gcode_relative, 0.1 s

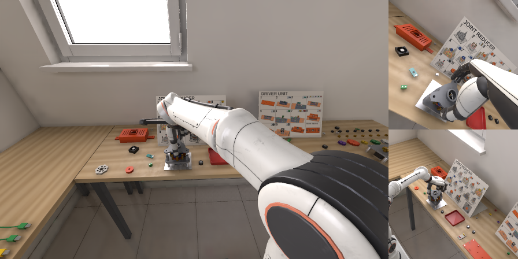R 596 213 120, 0 -3 -100, 100 -1 0, 99, tips 22 6 177, 34 125 178, 9 126 178, -14 61 80, -31 59 73. Base. Camera 30 153 586, 83 -4 -56, -5 -100 0

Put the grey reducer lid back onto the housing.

G91 G1 X-0.5 Y0.0 Z-1.0 A0.0 B0.0 C0.0 S83.7
